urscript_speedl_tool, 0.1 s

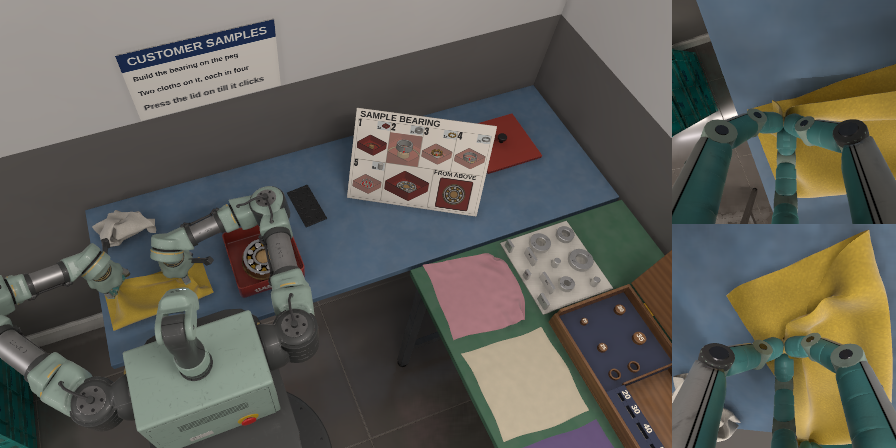R -442 1517 800, -8 97 22, -48 15 -87, 4, tips 0 -9 144, 9 4 144, -9 5 144. L -628 1512 754, -9 97 22, 82 -5 57, 0, tips 0 8 143, 9 -4 144, -6 -1 143. Base. Camera 1560, 0 84 54, 100 -1 0

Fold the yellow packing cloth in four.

speedl(in_tool([-0.005, 0.000, 0.027, 0.06, -0.01, -0.01]), a=5) # right
rq_move(253) # right
set_thumb([0.000, 0.000, 0.000]) # right
set_index([0.000, 0.000, 0.000]) # right
set_middle([0.000, 0.000, 0.000]) # right
speedl(in_tool([0.006, 0.002, 0.036, -0.03, 0.05, 0.00]), a=5) # left
rq_move(250) # left
set_thumb([0.000, 0.000, 0.000]) # left
set_index([0.000, 0.000, 0.000]) # left
set_middle([0.000, 0.000, 0.000]) # left
set_base([0.000, 0.000, 0.00])
